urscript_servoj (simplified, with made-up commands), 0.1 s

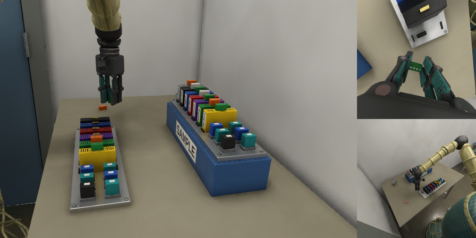R joints 125 18 60 117 -66 -61 32, 575 75 110, 0 1 -100, -78 62 0, 29. Torso joints 556. Base. Camera 542 -950 435, 24 90 -37, 97 -24 5
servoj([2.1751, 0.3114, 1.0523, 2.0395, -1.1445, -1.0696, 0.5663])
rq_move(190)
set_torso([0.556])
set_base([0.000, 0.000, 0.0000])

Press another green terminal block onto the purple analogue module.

servoj([2.1901, 0.4219, 1.0400, 2.1265, -1.1812, -1.0975, 0.4085])
rq_move(255)
set_base([0.000, 0.000, -0.0001])
